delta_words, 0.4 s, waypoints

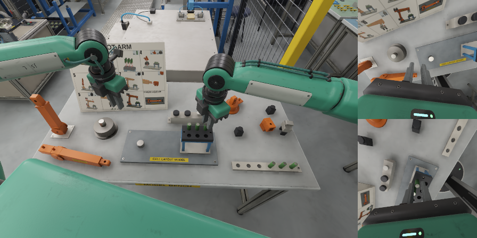R 100 466 347, 0 100 0, 47 0 -88, 20. L -216 431 401, 1 100 0, 89 0 -46, 20. Base. Head 17 52. Camera 623, 0 79 61, 100 0 0

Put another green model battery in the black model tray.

R right 80 up 5 near 20 tipaway 1 ccw 3 tipright 2 open 7 L right 0 E499500
